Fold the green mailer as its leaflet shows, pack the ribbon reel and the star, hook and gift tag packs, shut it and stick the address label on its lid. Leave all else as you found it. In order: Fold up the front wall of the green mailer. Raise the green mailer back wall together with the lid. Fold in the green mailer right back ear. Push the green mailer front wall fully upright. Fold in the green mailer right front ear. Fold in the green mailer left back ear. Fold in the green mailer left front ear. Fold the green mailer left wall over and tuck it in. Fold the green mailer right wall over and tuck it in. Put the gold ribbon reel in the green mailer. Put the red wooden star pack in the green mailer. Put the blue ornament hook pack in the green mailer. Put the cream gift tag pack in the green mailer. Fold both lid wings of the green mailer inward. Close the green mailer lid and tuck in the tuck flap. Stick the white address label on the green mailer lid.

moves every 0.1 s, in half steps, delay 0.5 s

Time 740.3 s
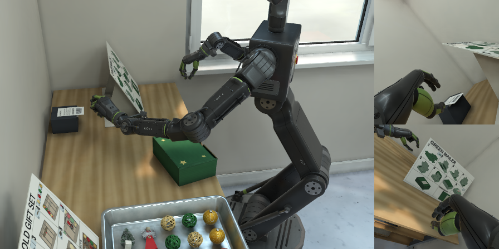C530 R508704725486599500401486496006t514536625i521557625m504558625r487558622l472560610e591695769 L413707642434550555539586468035t515478624i523428625m506428625r490460566l479461560e516684571

L520498429500490500500 B507495476
L520496425500490500500 B507495476
L520496425500492500500 B507496476
L521496427500492500500 B507496476
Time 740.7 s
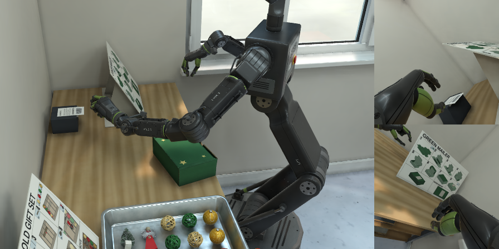C530 R511704733486599501401486503006t514536625i521557625m504558625r487558622l472560610e596695773 L413707642433550555538587468035t515478624i523428625m506428625r490460566l479461560e515683569

L519498430500490500500 B507495477
L519498432500490500500 B507495478
L519496436498492501500e520468465 B507496478
L518496437500492500500 B506496479
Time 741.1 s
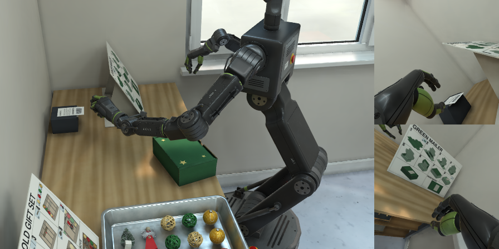C530 R515704743486599502401486510006t514536625i521557625m504558625r487558622l472560610e602695776 L413707642433550555539587468035t515478624i523428625m506428625r490460566l479461560e514681569

L516498438500492500500 B506496480
L516498443500492500500 B505496482
L515496450501494502500 B505496483
L514498453501494502500 B505497484
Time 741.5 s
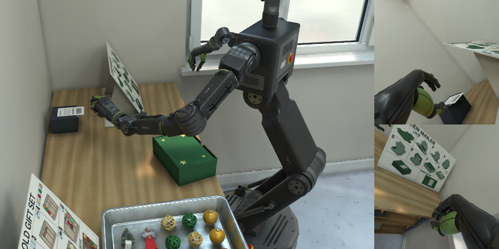C530 R519704751486599503402486517006t514536625i521557625m504558625r487558622l472560610e608695778 L413707642433550555539586468035t515478624i523428625m506428625r490460566l479461560e511676569

L512498458500494500500 B504497486
L509498464 B503498489
L510496470500496500500 B503498491
L508496476 B503498492
